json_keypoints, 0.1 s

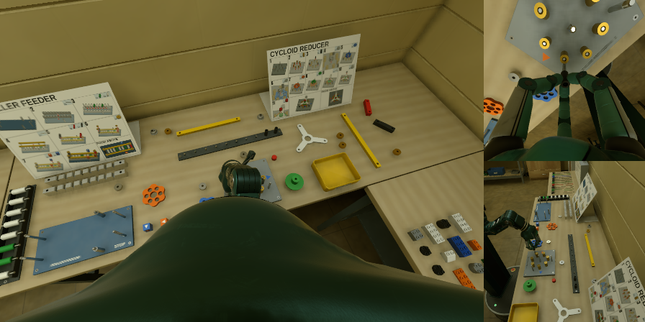R 359 -6 94, 0 0 -100, -94 -35 0, 8, tips 0 -12 151, 12 7 152, -10 6 152. Base. Camera 95 -5 792, 48 -4 -88, -8 -100 0
{"arm": {"points": [358.4, -5.2, 214.1, 371.8, -0.8, 94.1, 345.4, -10.7, 94.1], "thumb": [0.0, -11.7, 151.5], "index": [12.2, 7.0, 151.8], "middle": [-9.8, 5.7, 152.2]}, "base": [0.0, 0.0, 0.000]}

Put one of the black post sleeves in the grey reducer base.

{"arm": {"points": [358.5, -5.2, 213.5, 367.9, -2.2, 93.5, 349.2, -9.2, 93.5], "thumb": [0.0, 1.3, 144.4], "index": [-7.9, -4.0, 138.1], "middle": [10.2, -4.3, 139.2]}}
